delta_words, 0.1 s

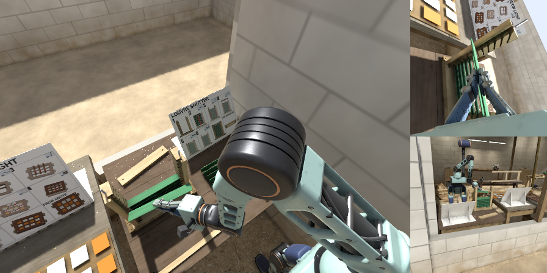R -155 673 203, -85 45 28, -32 -86 40, 4. Base. Camera 948, 1 79 61, 100 -1 0

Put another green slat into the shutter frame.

R left 3 down 3 away 4 tipnear 2 ccw 4 tipleft 3 close 4 B500500500
